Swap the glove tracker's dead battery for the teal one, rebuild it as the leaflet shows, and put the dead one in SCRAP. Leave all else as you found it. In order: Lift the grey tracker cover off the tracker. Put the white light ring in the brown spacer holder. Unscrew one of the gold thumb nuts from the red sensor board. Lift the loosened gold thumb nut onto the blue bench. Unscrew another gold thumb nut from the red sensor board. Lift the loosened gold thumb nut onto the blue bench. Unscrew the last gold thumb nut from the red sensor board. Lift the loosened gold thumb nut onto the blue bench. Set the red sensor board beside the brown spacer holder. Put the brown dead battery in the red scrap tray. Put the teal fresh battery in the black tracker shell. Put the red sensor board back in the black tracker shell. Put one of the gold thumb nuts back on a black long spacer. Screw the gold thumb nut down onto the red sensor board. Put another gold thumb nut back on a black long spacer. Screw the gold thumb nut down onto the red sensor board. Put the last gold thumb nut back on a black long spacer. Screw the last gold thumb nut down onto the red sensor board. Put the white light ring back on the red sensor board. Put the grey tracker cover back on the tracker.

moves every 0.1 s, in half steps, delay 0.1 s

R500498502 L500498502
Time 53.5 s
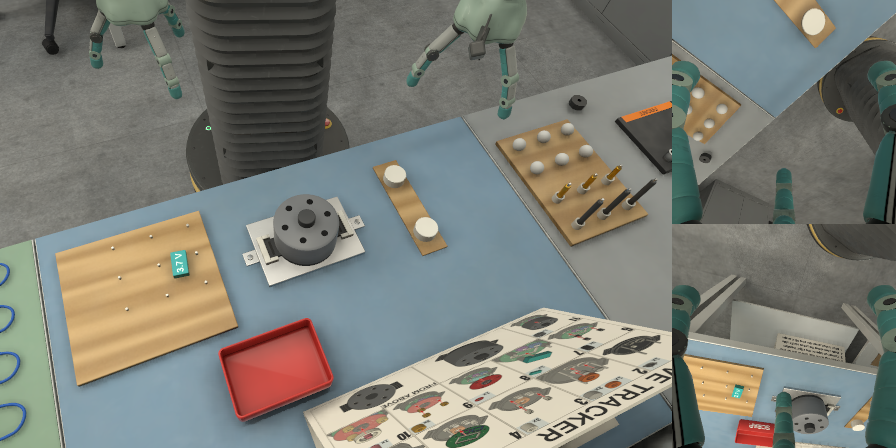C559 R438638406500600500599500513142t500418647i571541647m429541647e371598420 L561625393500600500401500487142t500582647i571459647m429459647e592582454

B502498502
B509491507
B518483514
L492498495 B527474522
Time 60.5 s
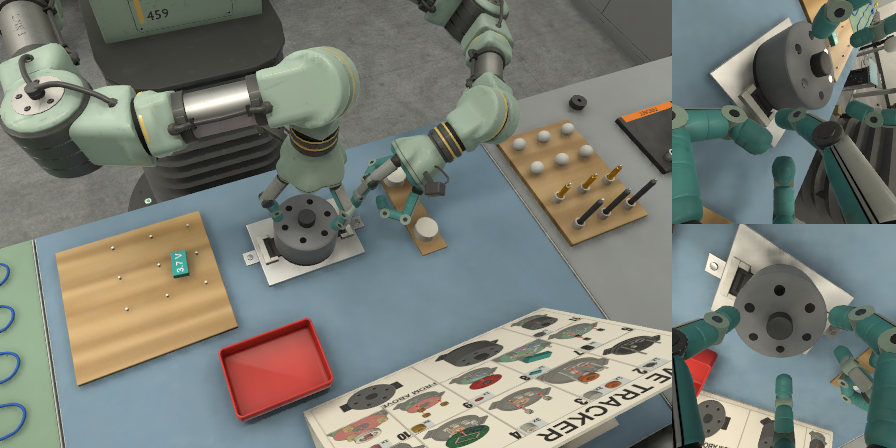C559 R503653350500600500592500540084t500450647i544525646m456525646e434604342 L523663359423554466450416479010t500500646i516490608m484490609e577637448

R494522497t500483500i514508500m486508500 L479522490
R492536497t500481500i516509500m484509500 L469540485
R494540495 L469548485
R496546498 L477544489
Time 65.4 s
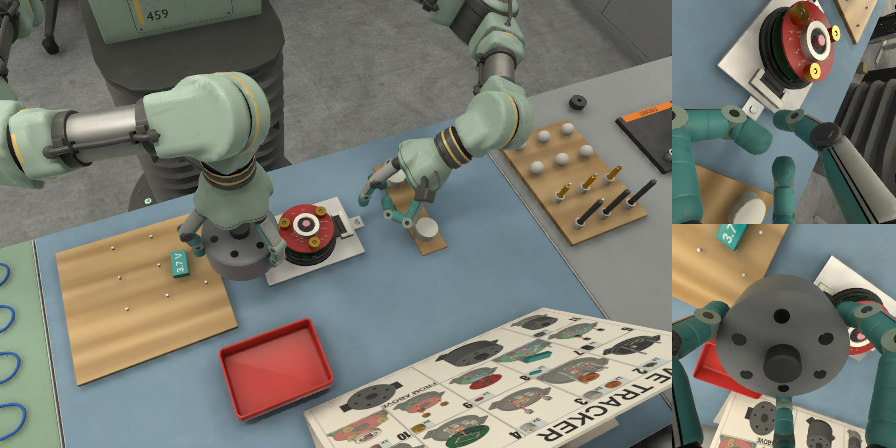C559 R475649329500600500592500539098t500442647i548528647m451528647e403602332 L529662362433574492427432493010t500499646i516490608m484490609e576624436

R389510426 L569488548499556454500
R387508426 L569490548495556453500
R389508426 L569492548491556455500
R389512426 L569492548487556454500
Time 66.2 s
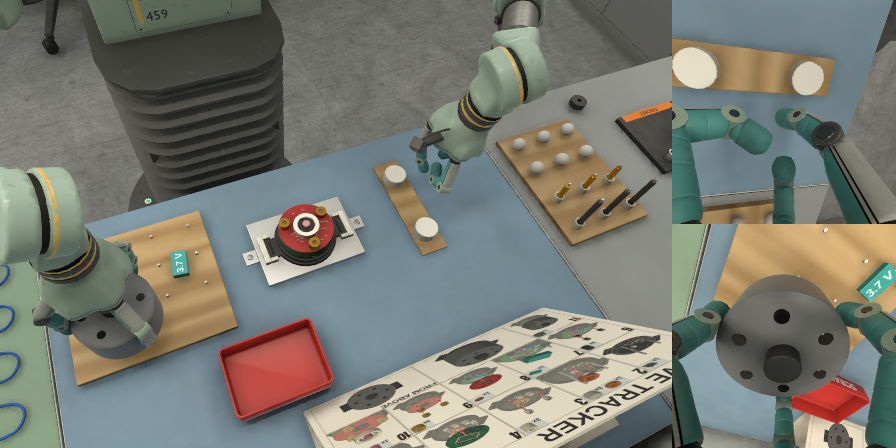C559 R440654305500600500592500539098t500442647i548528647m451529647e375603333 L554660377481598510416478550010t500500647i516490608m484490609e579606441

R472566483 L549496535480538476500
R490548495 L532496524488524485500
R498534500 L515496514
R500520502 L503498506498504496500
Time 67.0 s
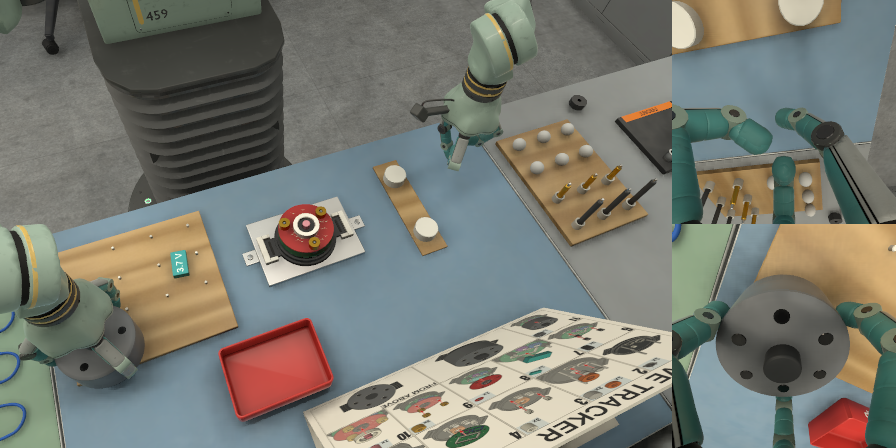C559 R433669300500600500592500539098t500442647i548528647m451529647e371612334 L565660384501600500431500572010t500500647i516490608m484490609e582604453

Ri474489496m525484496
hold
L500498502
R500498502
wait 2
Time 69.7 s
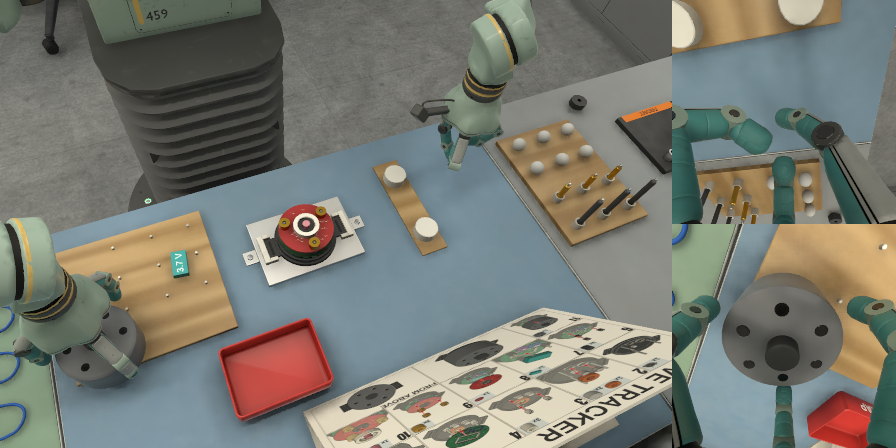C559 R433664300500600500592500539116t500434647i557533647m443533647e371610334 L565660384501600500431500572010t500500647i516490608m484490609e582604453

R558432542500486500500
R582460561500482500500
R601484575500478500500
R606492578500478500500
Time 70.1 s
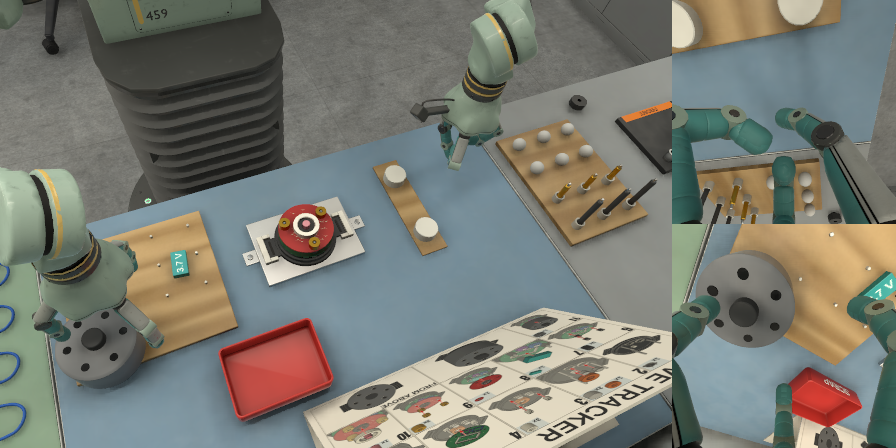C559 R444654308500600500588501547116t500434647i557533647m443533647e377603333 L565660384501600500431500572010t500500647i516490608m484490609e582604453

R608496578500478500500
R606498580500478500500
R606498580500478498500 L498496502
R606498580500478498500
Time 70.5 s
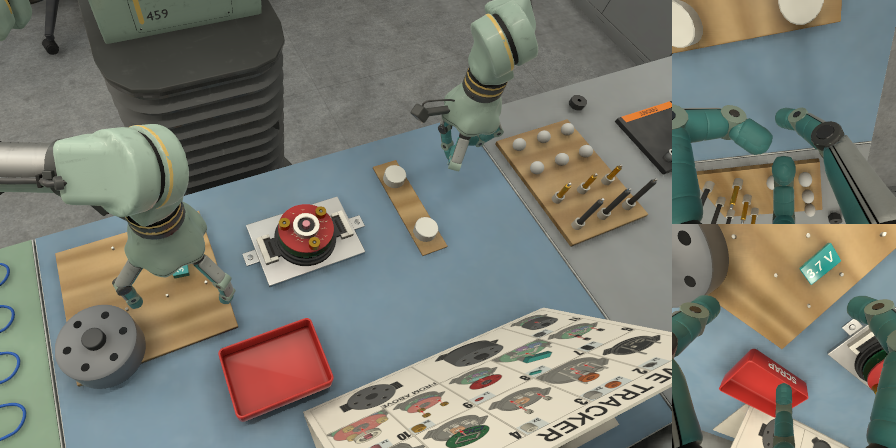C559 R466654323499600499580501560116t500434647i557533647m443533647e396603332 L565660384500600500431500572010t500500647i516490608m484490609e582604453

R606498578502478498500
R606498578500476500500
R604498578500476500500e612504526
R604498578500478498500e613504532
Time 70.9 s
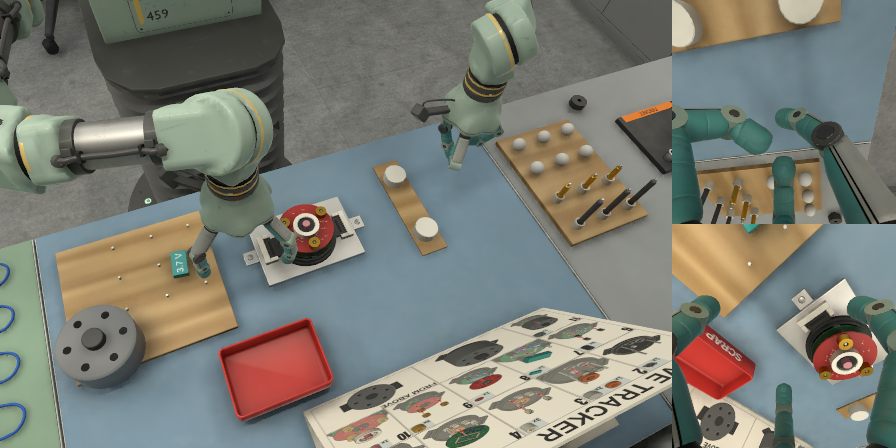C559 R485654336499600500571501571116t500434647i557533647m443533647e415602335 L565660384500600500431500572010t500500647i516490608m484490609e582604453

R601502575500480498500e607510538
R591508568500480498500
R561518547500484498500
R533524526500488498500
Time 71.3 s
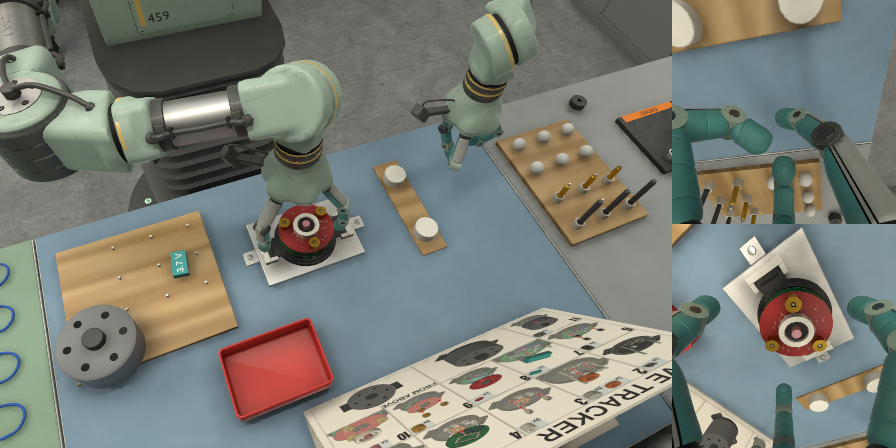C559 R501655348499600500562500579116t500434647i557533647m443533647e432604341 L565660384500600500431500572010t500500647i516490608m484490609e581604453

R509520509
hold
hold
hold
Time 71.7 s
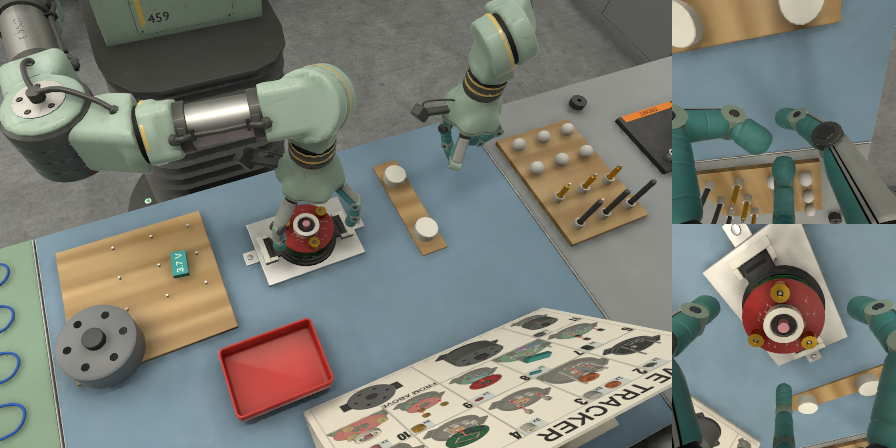C559 R503658349500600500560500580116t500434647i557533647m443533647e433606341 L565660384501600500431500572010t500500647i516490608m484490609e581604452

hold
R498500502t500509500i493496500m507496500
R496502502t500513500i490494500m510494500
R496504502i490494500m510494500
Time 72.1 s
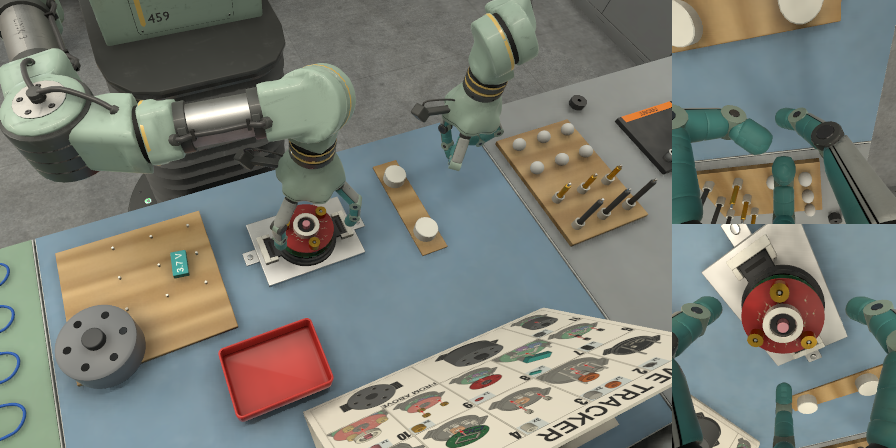C559 R503658349500600500560500580103t500441647i552530647m448530647e433606341 L565660384500600500431500572010t500500647i516490608m484490609e581604453

Rt500506500i490494500m510494500
R498502502t500503500i490494500m510494500
R498502502t500503500i490494500m510494500
R498504502t500506500i490494500m510494500
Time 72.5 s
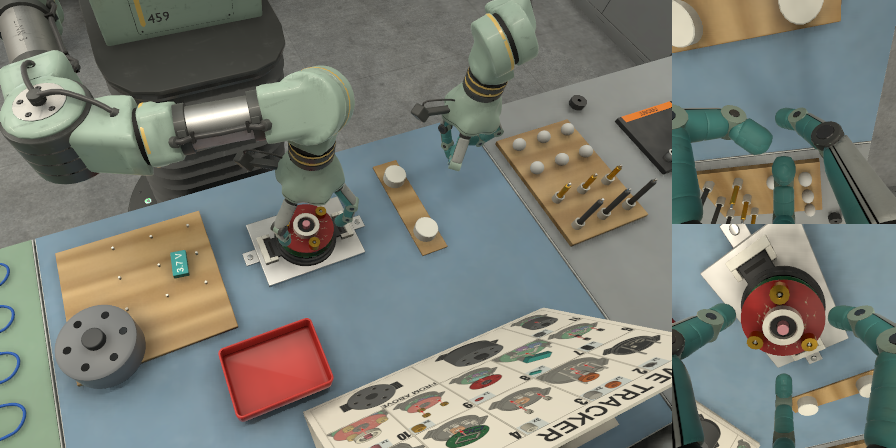C559 R503659349500600500560500580081t500448647i540523647m460523647e433606341 L565660384500600500431500572010t500500647i516490608m484490609e581604453

Rt500508500i490494500m510494500
R496504502t500511500i495497500m504498500
Rt500512500i496498500m505498500
R496504502t500501499i497498499m503498499
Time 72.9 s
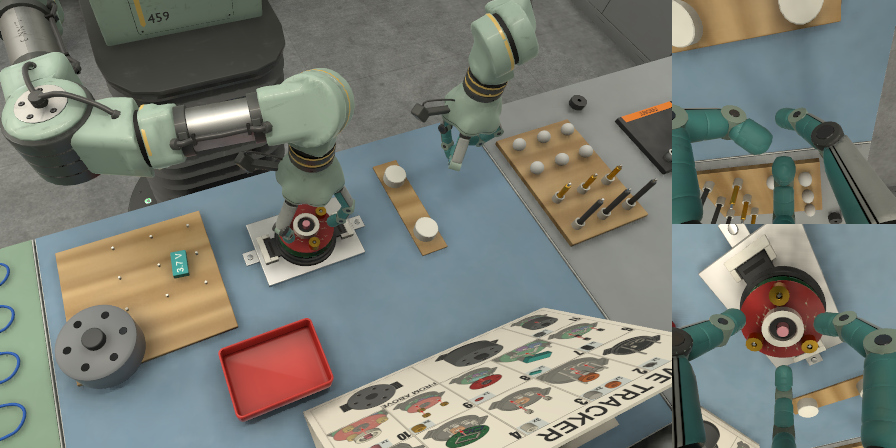C559 R503660349500600500560500580063t500457647i532519647m467519647e433607341 L565660384500600500431500572010t500500647i516490608m484490609e581604453

R498502500t500503499i491495498m509495498
R498504500t500501500i499499500m501499500
Rt500507499i497498499m503498499
R498504502t500502500i503502501m497502501
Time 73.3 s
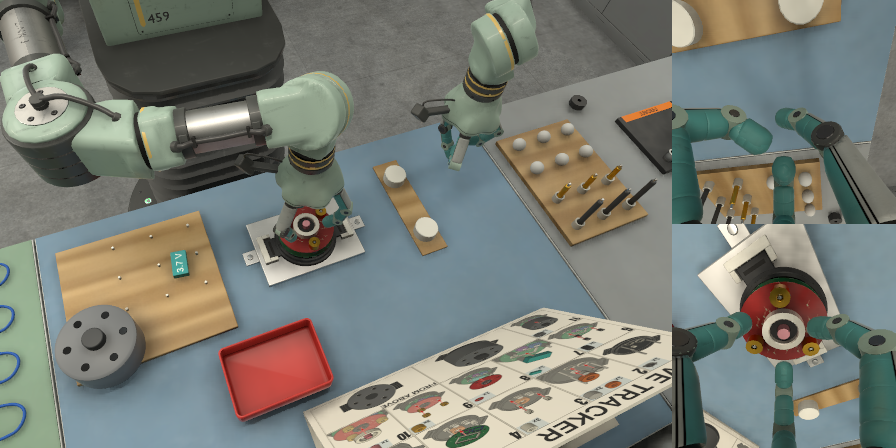C559 R503661349500600500560500580052t500462646i528516646m472516646e433608341 L565660384500600500431500572010t500500647i516490608m484490609e581604453

R498504502t500501500i499500500m501500500
R498510502t500501501i503502501m497502501
R498516502
R498518502
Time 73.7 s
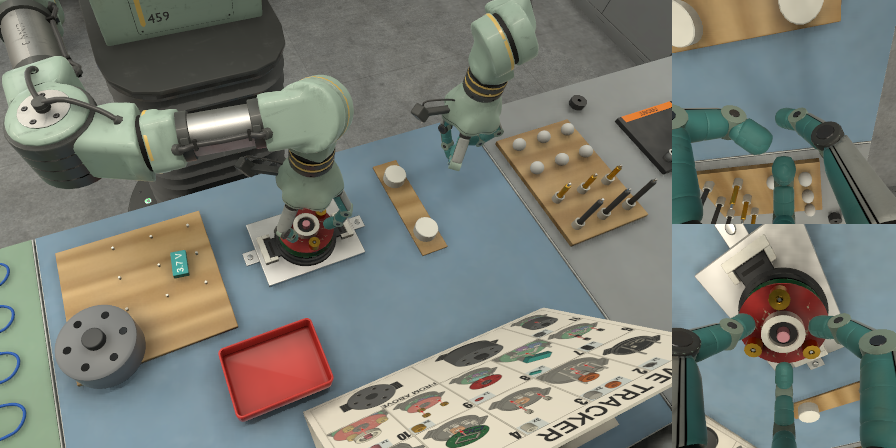C559 R503663349500600500560500580053t500465647i529517647m471517646e433609341 L565660384500600500431500572010t500500647i516490608m484490609e581604453

R498514502
hold
R496502502
hold
hold
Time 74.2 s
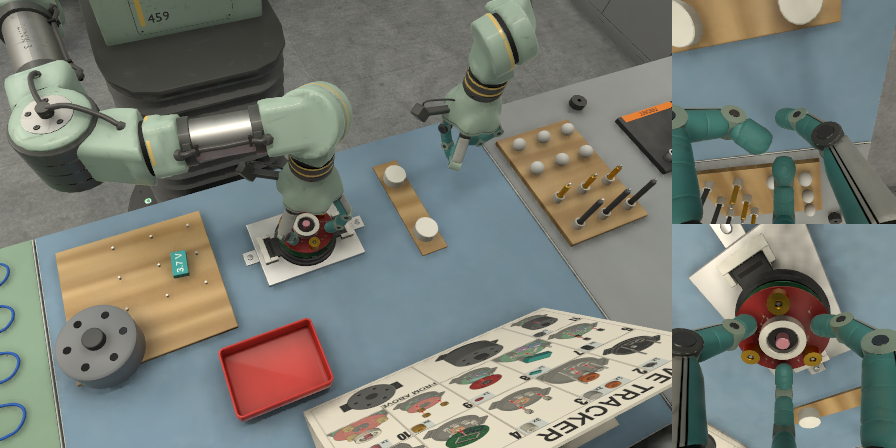C559 R503665349500600500560500580054t500465647i530517646m469518647e433610341 L565660384500600500431500572010t500500647i516490608m484490609e581604453

Rt500505500i497498500m504498500
Ri496498500
Rt500505500
Rt500505500i496497500m499500500
Rt500501500i499499500m500499500
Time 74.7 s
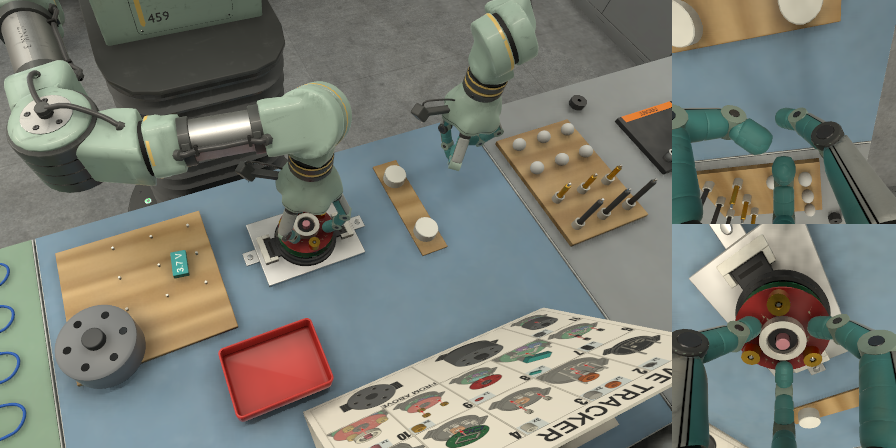C559 R503665349500600500560500580045t500471647i526515646m472516646e433610341 L565660384500600500431500572010t500500647i516490608m484490609e581604452

Rt500504499i496497499m505497499
Rt500507497i492495497m510494497
Rt500510497i489493496m513493496
R498498502i491495497m509495497
R498488502i491495497
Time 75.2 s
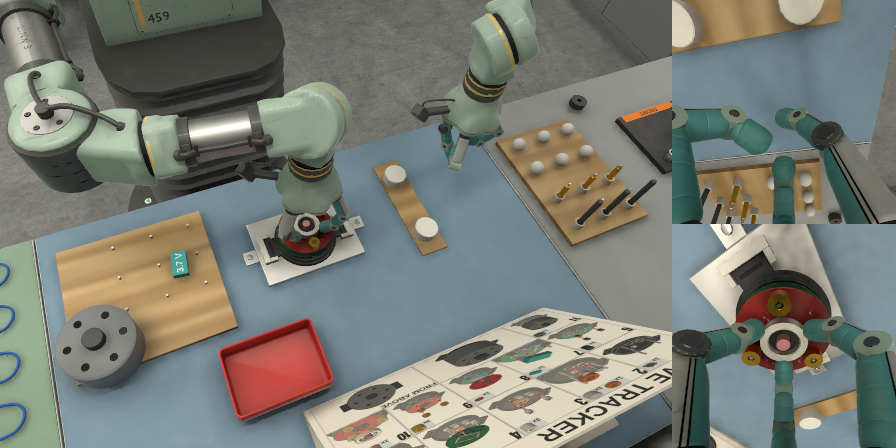C559 R503665349500600500560500580037t500473646i523514645m477513645e433610341 L565660384500600500431500572010t500500647i516490608m484490609e581604452

R496478500
R485462490
R470452477i492494497
R445458452
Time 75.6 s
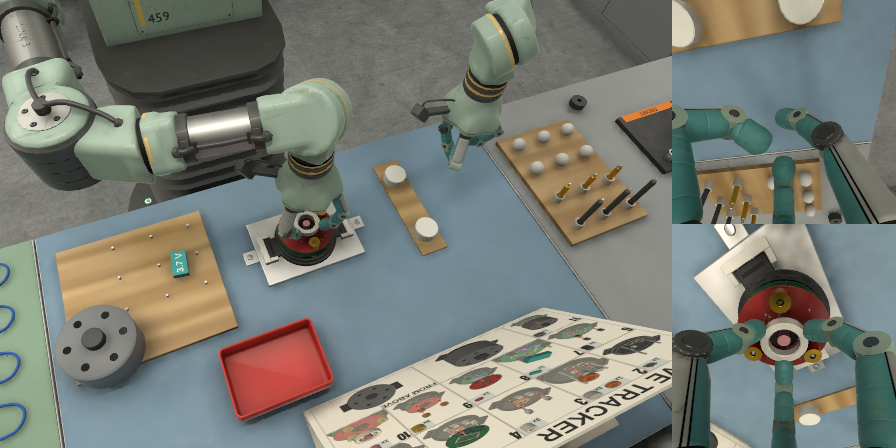C559 R502662348500600500560500580037t500474646i523514645m477513645e431607340 L565660384500600500431500572010t500500647i516490608m484490609e581604453

R423474431
R408490418
R402496415
R402498415
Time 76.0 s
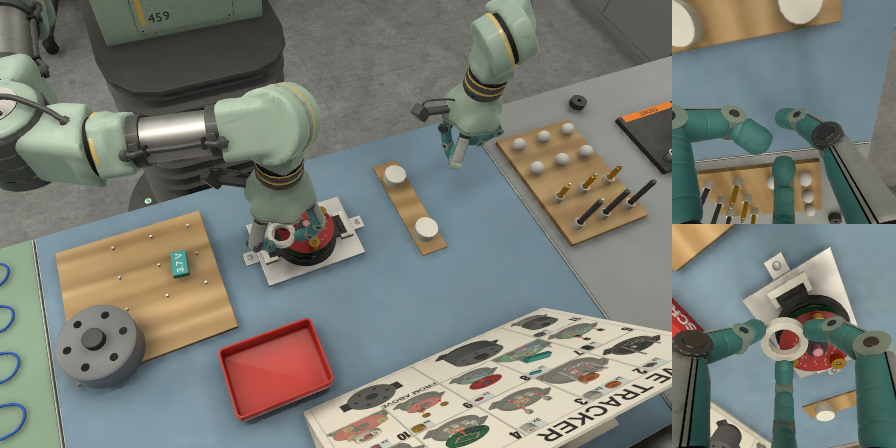C559 R491658338500600500560500580037t500474646i523514646m477513645e420605336 L565660384500600500431500572010t500500647i516490608m484490609e581604453

R404498415500500502500
R405500413
R406508416
R423536431
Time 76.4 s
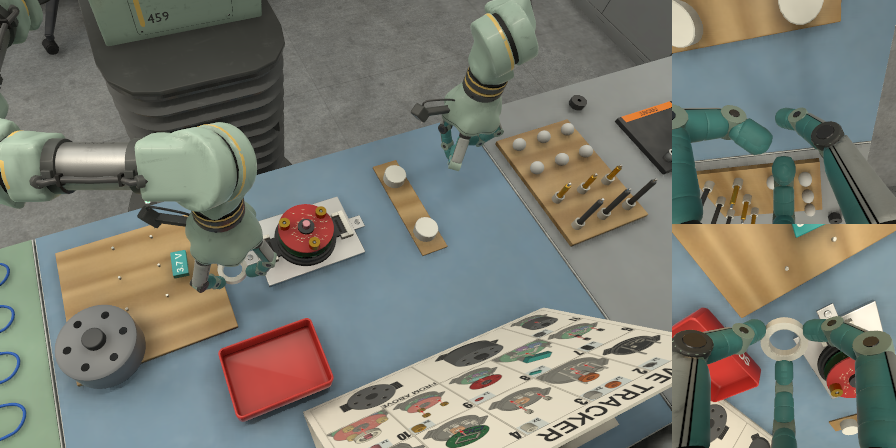C559 R473658321500600500560500580037t500474646i523514646m477513645e401603332 L565660384500600500431500572010t500500647i516490608m484490609e581604453

R443566452
R469578475
R485570488
R494548497
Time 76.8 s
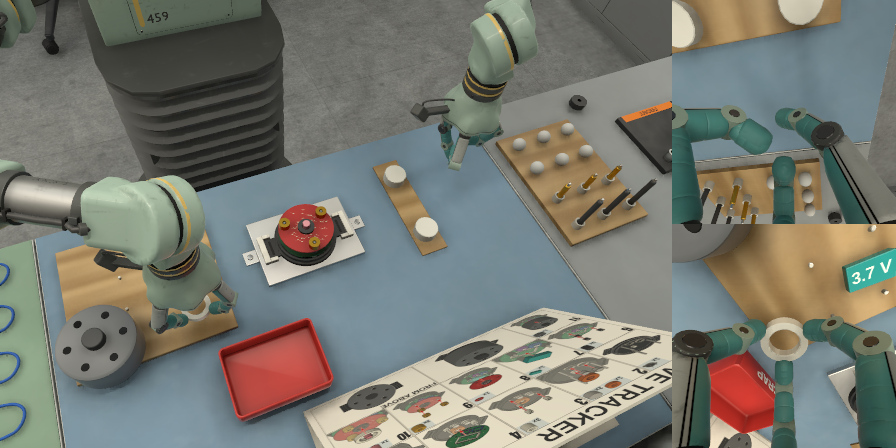C559 R464669313500600500560500580037t500474646i523514646m477513645e396611331 L565660384500600500431500572010t500500647i516490608m484490609e581604453

R496530502
hold
hold
hold
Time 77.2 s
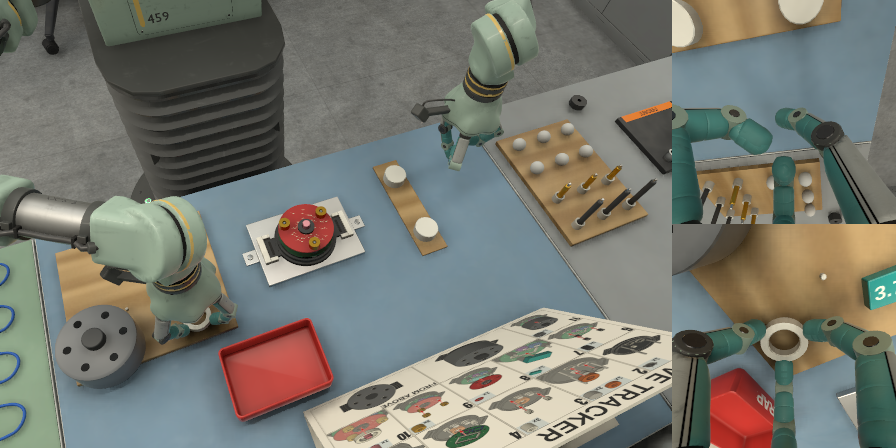C559 R463674312499600500560500580037t500474646i523514646m477513645e395613331 L565660384500600500431500572010t500500647i516490608m484490609e581604453

hold
Rt500504499i496497499m504498499
Rt500499500i499500500m501500500
Rt500498500i501501500m499501500
Rt500497500i502501500m497501500
Rt500497500i503502500m496502500
Rt500493500i507504500m493504500
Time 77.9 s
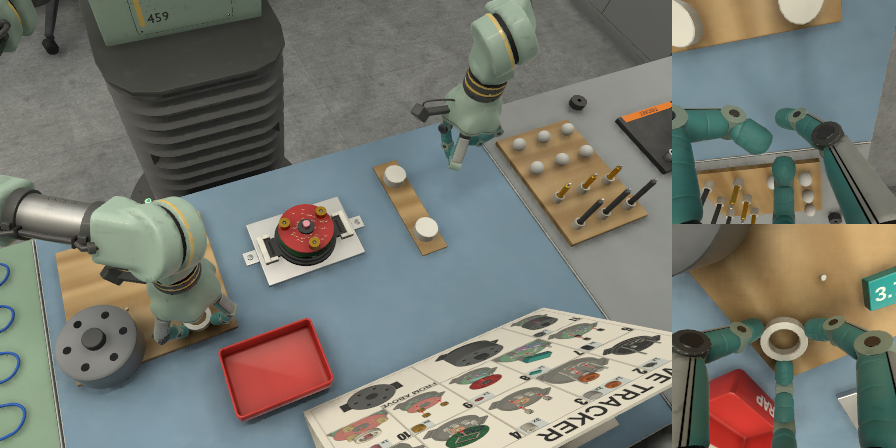C559 R463674312499600500560500580041t500471646i525515646m476514646e395613331 L565660384500600500431500572010t500500647i516490608m484490609e581604453

Rt500493500
hold
Rm497501500
Rm498501501
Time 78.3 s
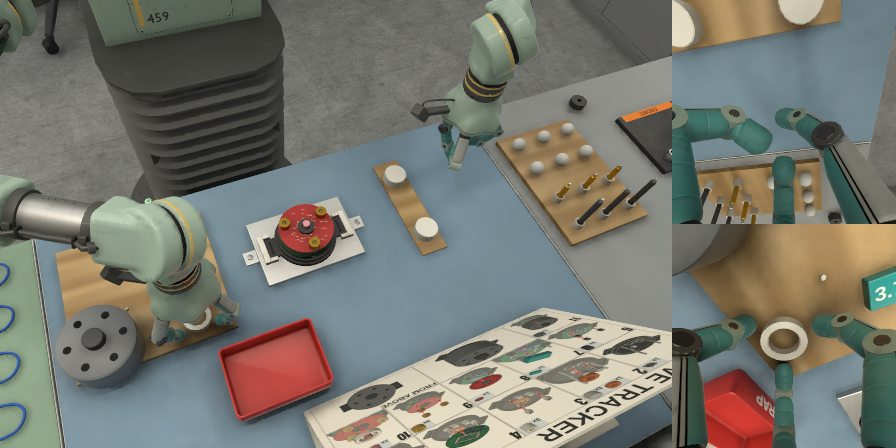C559 R463674312499600500560500580056t500464646i531518646m469518646e395613331 L565660384500600500431500572010t500500647i516490608m484490609e581604453

R498488500
R498470502
R503444506500494498500
R512420519500482498500
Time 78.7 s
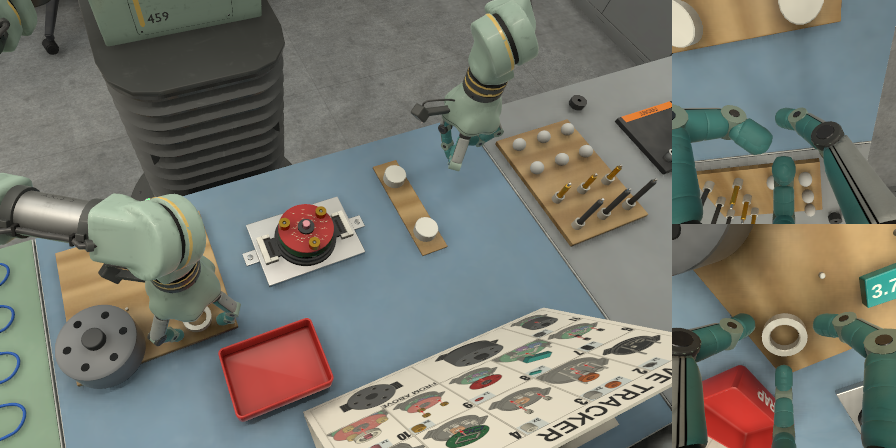C559 R463672312499600500560500580058t500463646i531519646m467519647e395612331 L565660384500600500431500572010t500500647i516490608m484490609e581604453

R530418539500472500500
R551434566500464500500e550466505
R567462586500462500500
R574482594500460500500
